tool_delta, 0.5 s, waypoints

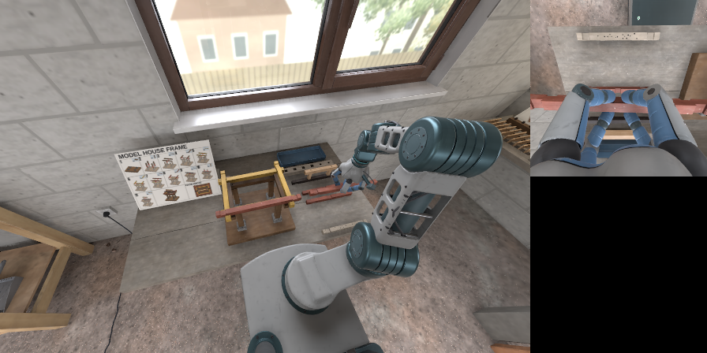R 353 646 452, 0 100 0, -85 0 53, 28, tips 0 -21 156, 20 0 156, 0 26 156, -24 0 157. Base. Head -14 52. Camera 829, 0 78 62, 100 0 0

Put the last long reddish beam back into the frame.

R495536394500501500485t500507497i492499496m499492497r514499494 B500500500 E500500
